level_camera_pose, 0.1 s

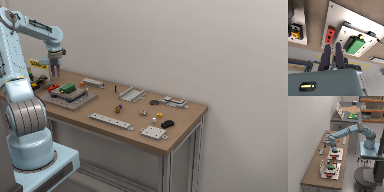R -435 633 1573, 0 100 1, 100 0 1, 14. Base. Camera 743, 0 43 90, 100 0 0
R391658643500600501600500501014 B500500500

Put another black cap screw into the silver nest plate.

R396658645500600501594500534014
